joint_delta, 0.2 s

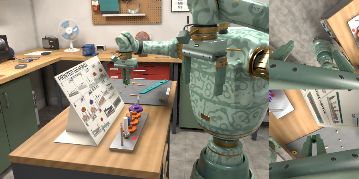R joints 91 68 -67 122 144 -132 67, 409 -313 140, 0 0 -100, 59 -81 0, 13. L joints 136 50 -102 90 164 -135 91, 486 305 295, 0 0 -100, 0 -100 0, 110. Torso joints 286. Base. Camera 932 771 490, -44 -84 -31, -88 47 -3

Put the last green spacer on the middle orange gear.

R530404463477489512596487
